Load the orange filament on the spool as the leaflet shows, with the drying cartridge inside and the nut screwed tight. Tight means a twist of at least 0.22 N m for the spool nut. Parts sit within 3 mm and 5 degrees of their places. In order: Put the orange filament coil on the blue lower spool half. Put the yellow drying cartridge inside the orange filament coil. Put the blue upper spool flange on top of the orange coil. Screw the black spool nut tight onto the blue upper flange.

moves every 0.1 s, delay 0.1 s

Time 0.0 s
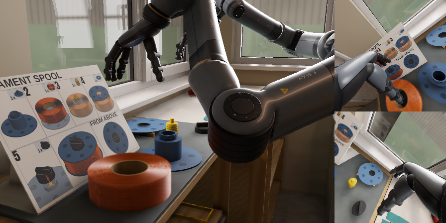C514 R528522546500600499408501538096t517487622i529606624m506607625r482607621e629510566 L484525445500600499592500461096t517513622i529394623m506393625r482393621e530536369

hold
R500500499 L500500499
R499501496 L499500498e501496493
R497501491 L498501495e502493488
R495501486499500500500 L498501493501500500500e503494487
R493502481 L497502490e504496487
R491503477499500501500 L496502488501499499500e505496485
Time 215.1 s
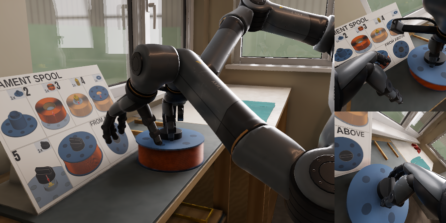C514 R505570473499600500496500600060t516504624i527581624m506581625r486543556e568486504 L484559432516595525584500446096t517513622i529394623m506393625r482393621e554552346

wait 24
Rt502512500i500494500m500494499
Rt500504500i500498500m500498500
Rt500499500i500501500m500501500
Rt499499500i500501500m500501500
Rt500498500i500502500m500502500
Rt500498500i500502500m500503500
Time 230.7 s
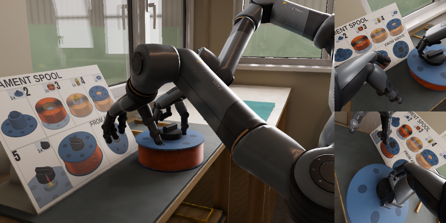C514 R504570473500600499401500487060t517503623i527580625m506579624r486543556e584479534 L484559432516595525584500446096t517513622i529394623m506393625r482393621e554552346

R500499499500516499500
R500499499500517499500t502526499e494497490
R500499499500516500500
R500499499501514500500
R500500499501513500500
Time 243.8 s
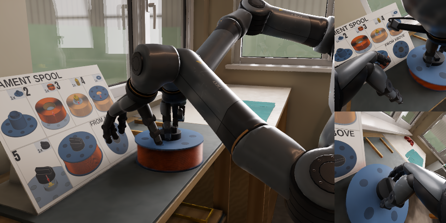C514 R504570473499600500513500599065t517501623i527583625m506583625r486543556e567489502 L484559432516595525584500446096t517513622i529394623m506393625r482393621e554552346

Ri501512500m500514500r500499505
Rt500497500m500510500r500500507
Rt500503500r500499506
Rt500504500i500501500r500499505
Rr500499503
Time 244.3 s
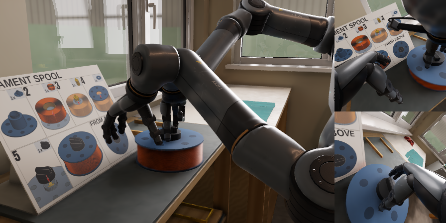C514 R504570473499600500513500599084t517496624i528596625m506597625r487541565e567489502 L484559432516595525584500446096t517513622i529394623m506393625r482393621e554552346

Rt500501500
hold
R500500500500499500500
R500500500500497500500
R500499500500495500500
R500499500500492500500
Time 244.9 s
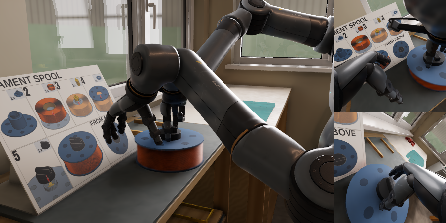C514 R504570473499600500510500600083t517497624i528596625m506597625r487540566e567489502 L484559432516595525584500446096t517513622i529394623m506393625r482393621e554552346

R500499500500490500500
R500500500500488500500
R500500501500485500500
R500500501500483500500
R500500501500482500500
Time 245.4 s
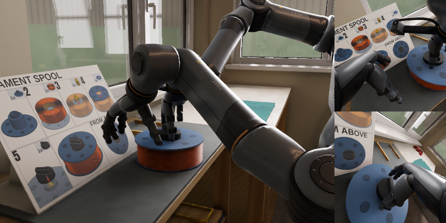C514 R504570473500600500484500599083t517497624i528596625m506597625r487540566e568486507 L484559432516595525584500446096t517513622i529394623m506393625r482393621e554552346

R499500500500482500500e505492510
R499500500500482500500
R499500500499482500500
R500500501499482500500
R500500501500482500500
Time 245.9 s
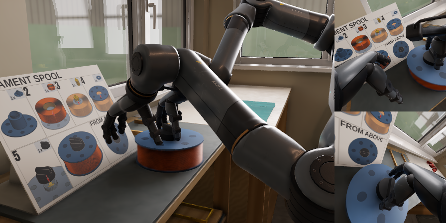C514 R504570473500600499452501587083t517497624i528596625m506597625r487540566e571482513 L484559432517595525584500446096t517513622i529394623m506393625r482393621e554552346

R500500500500482500500e507492510
R500499499500482500500
R500499499500482500500
R500500500499483500500
R499500500499483500500
